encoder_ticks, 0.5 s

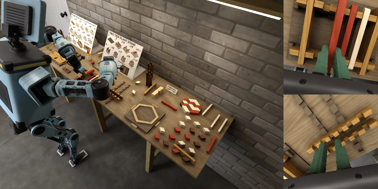R joints 112 61 -99 107 -90 84 -111, 461 -331 111, 0 0 -100, -39 -92 0, 17. L joints 111 4 -105 106 -107 79 -75, 395 -51 73, 26 0 -97, -1 -100 0, 11. Torso joints 468. Base. Camera -152 -1156 1076, 51 44 -74, 65 -76 0
3324,2745,917,3269,1023,2999,784,17,3309,2093,856,3259,831,2947,1200,11,468,0,0,2048

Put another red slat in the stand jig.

3323,2745,917,3269,1023,2998,784,17,3296,2087,844,3252,813,2936,1200,0,468,0,0,2048
